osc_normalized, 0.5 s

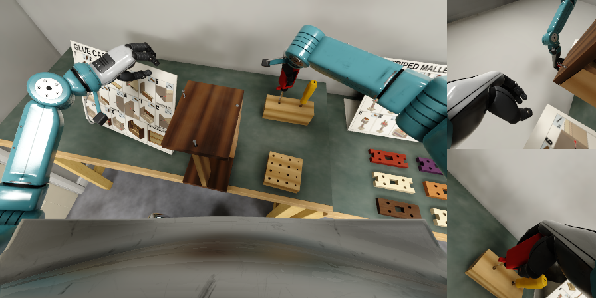R 630 -211 1003, 5 -9 -99, 98 -19 7, 33, tips -5 22 121, 21 66 124, 6 74 126. L 534 196 1120, 63 -42 -65, -32 62 -72, 21, tips 15 -29 124, 21 -64 126, 4 -65 125. Base. Head 0 62. Camera 95 0 1478, 47 0 -88, 0 -100 0

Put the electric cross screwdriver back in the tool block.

[-0.004, -0.001, -0.153, 0.000, 0.000, 0.000, 0.62, -0.006, -0.005, -0.001, -0.002, 0.008, 0.006, 0.000, 0.000, 0.000, 0.000, 0.000, 0.000, 0.000, 0.000, 0.000, 0.56, 0.000, 0.000, 0.000, 0.000, 0.000, 0.000, 0.000, 0.000, 0.000, 0.000, 0.000, 0.000, 0.000, 0.000]
